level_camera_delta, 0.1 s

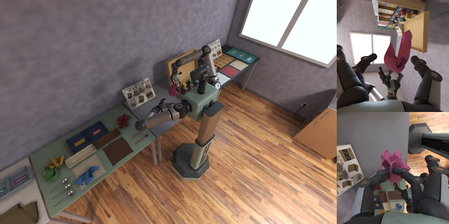R 59 1135 1381, 0 100 0, 67 0 -74, 0, tips 0 -12 143, 23 77 145, 0 5 143, -23 78 145. L -14 1264 1242, 57 22 79, -81 0 58, 79, tips 0 52 145, 23 -103 129, 0 -45 147, -23 -103 129. Base. Camera 1618, -1 76 65, 100 1 0

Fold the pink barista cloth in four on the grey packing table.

R500500500500500500500t500517492i500501500m500479488r500500500 L526500517503497498490t500493500i500500500m500505500r500501500
